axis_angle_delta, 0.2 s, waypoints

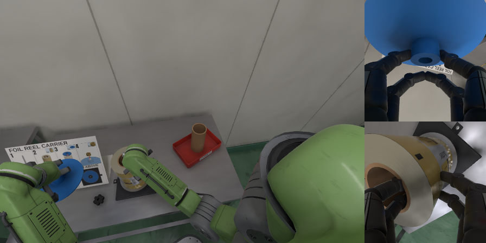R 516 1 198, 37 12 -92, -87 -30 -39, 37, tips 17 -25 145, 18 28 146, -18 28 146, -18 -25 146. L 541 256 373, 57 12 -81, -21 98 0, 35, tips 19 25 146, 18 -26 146, -18 -5 140, -18 5 140. Base. Camera 101 -39 928, 58 -32 -74, -48 -88 0

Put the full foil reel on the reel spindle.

right position: -0.1 0.1 -0.3; rotation: 0.55 -0.83 0.05 1.4; gripper: 4.4; thumb: 0.0 -0.5 0.0; index: 0.0 0.4 0.0; middle: 0.0 0.5 0.0; ring: 0.0 -0.6 0.0
left position: 0.1 0.0 0.0; rotation: -0.71 0.15 -0.69 0.3; gripper: 2.1; thumb: 0.0 -3.2 -1.4; index: -0.1 4.2 -2.2; middle: 0.0 1.9 -1.1; ring: 0.0 -1.9 -1.1
base: 0.0 0.0 0.0
